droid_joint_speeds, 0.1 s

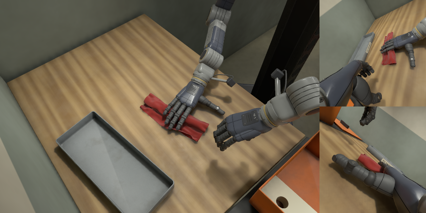R joints 4 21 -44 78 -16 -37 35, 576 36 781, 39 13 -91, 86 30 41, 96, tips 123 19 41, 27 143 97, 4 153 102, -17 145 97, -40 125 82. L joints 50 60 -62 83 67 -75 -20, 569 234 922, 0 0 -100, -78 63 0, 62, tips 15 -9 124, 21 -85 125, 4 -86 125, -12 -86 121, -28 -87 109. Torso joints 553. Base. Camera 927 405 1574, -32 -49 -81, -80 60 -5

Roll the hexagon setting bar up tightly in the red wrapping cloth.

[-0.14, 0.27, 0.03, -0.32, 0.10, 0.04, 0.08, 0.00, 0.000, 0.000, 0.000, 0.000, 0.000, 0.000, 0.000, 0.000, 0.000, 0.000, 0.000, 0.000, 0.000, 0.000, 0.000, 0.00, 0.00, 0.00, -0.01, 0.00, 0.00, 0.00, 0.36, 0.000, 0.000, 0.000, 0.000, 0.000, 0.000, 0.000, 0.000, 0.000, 0.000, 0.000, 0.000, 0.000, 0.000, 0.000, 0.000, 0.000, 0.000, 0.00]
